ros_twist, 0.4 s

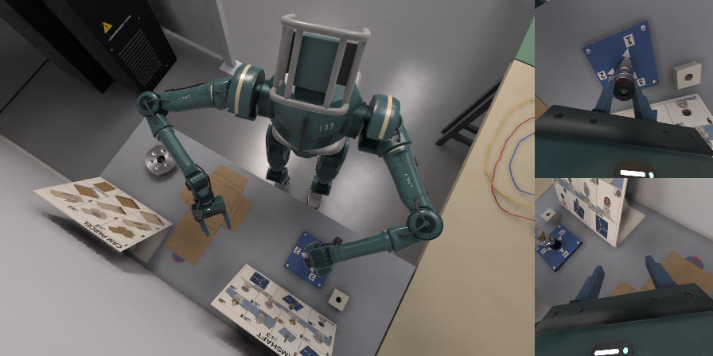R 474 -219 189, 58 40 -71, 58 -81 1, 72. L 475 148 136, -1 -1 -100, 74 67 -1, 32. Base. Camera 534 50 1304, -25 -13 -96, -28 96 -5

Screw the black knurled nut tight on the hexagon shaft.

right_twist: {linear: {x: 0.000, y: 0.000, z: 0.000}, angular: {x: 0.00, y: 0.00, z: 0.00}}
right_gripper: {position: 0.072}
left_twist: {linear: {x: 0.000, y: 0.000, z: 0.000}, angular: {x: 0.00, y: 0.00, z: 0.01}}
left_gripper: {position: 0.047}
cmd_vel: {linear: {x: 0.000, y: 0.000}, angular: {z: 0.000}}
